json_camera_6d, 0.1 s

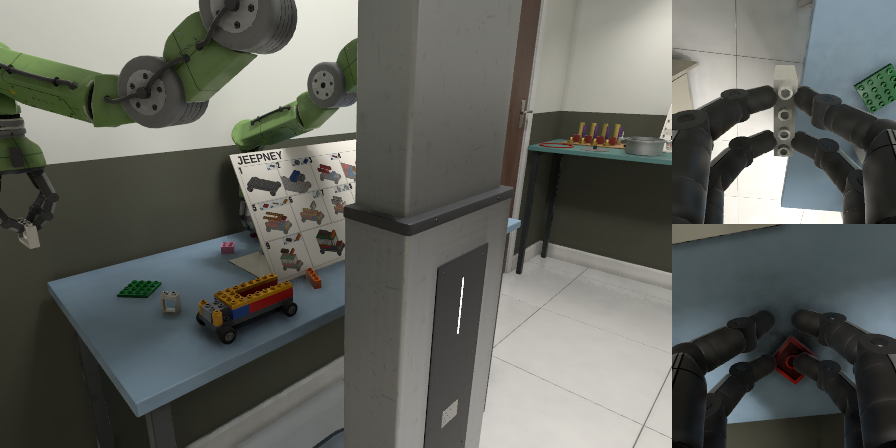R -206 14 1196, 10 97 21, -80 20 -57, 10, tips 19 -13 146, 18 13 146, -18 15 147, -18 -14 147. L -546 -3 753, -1 95 31, 66 -23 72, 9, tips 18 13 145, 18 -12 145, -18 -12 145, -18 13 145. Base. Camera 413, 0 -95 -31
{"right": {"position": [-0.206, 0.014, 1.196], "rotation": [0.594, 0.114, -0.796, -0.799, 0.202, -0.567], "gripper": 0.010, "thumb": [0.019, -0.013, 0.146], "index": [0.018, 0.013, 0.146], "middle": [-0.018, 0.015, 0.147], "ring": [-0.018, -0.014, 0.147]}, "left": {"position": [-0.546, -0.003, 0.753], "rotation": [-0.753, -0.207, 0.625, 0.658, -0.227, 0.718], "gripper": 0.009, "thumb": [0.018, 0.013, 0.145], "index": [0.018, -0.012, 0.145], "middle": [-0.018, -0.012, 0.145], "ring": [-0.018, 0.013, 0.145]}, "base": [0.000, 0.000, 0.000]}

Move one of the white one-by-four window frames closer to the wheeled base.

{"right": {"position": [-0.205, 0.018, 1.197], "rotation": [0.586, 0.103, -0.804, -0.804, 0.203, -0.559], "gripper": 0.010, "thumb": [0.019, -0.012, 0.146], "index": [0.018, 0.013, 0.146], "middle": [-0.018, 0.007, 0.144], "ring": [-0.018, -0.016, 0.148]}, "left": {"position": [-0.546, -0.003, 0.753], "rotation": [-0.753, -0.207, 0.625, 0.658, -0.227, 0.718], "gripper": 0.000, "thumb": [0.018, -0.004, 0.137], "index": [0.018, 0.015, 0.129], "middle": [-0.018, 0.017, 0.128], "ring": [-0.018, -0.016, 0.128]}, "base": [0.000, 0.000, 0.000]}
